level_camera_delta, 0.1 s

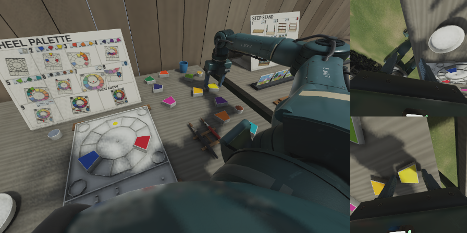R 194 360 578, 0 100 0, 98 0 21, 66. L -415 231 -86, 36 93 -12, 7 10 99, 58. Base. Head -39 46. Camera 387, 0 72 70, 100 0 0

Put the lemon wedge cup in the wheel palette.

R500507500500500500500 L500500500 B500500500 E501500
